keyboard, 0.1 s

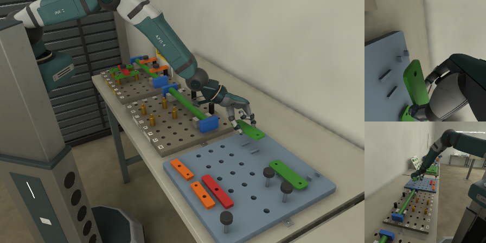R 186 565 812, 34 75 -57, 86 0 51, 24, tips 15 20 124, 16 73 125, 6 45 63. Base. Camera 1529, -3 54 84, 100 6 0

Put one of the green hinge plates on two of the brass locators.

> x15 B -8 0 0.9
